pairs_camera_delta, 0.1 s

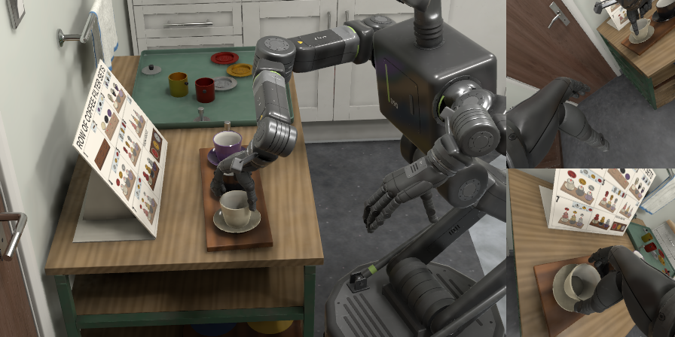R -39 66 1712, 2 82 57, -76 -36 55, 82, tips 15 -2 124, 24 96 126, 6 96 125, -10 41 59, -22 40 53. L 274 92 1394, 3 83 56, 100 -3 -1, 96, tips 15 12 123, 21 -106 124, 4 -106 125, -13 -107 122, -28 -104 102. Base. Camera 1099, -2 -83 -56

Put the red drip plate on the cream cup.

R: position x=-19 y=-41 z=-4 rotation rx=-0.5 ry=+3.9 rz=+2.3 grip=+3 thumb thumb_x=+0 thumb_y=-2 thumb_z=+0 index index_x=-1 index_y=+1 index_z=+0 middle middle_x=+0 middle_y=+2 middle_z=+0 ring ring_x=+0 ring_y=+0 ring_z=+5 little little_x=+0 little_y=+0 little_z=+3 | L: position x=+0 y=+0 z=+0 | base forward=+0 left=+0 turn_left=+0.0
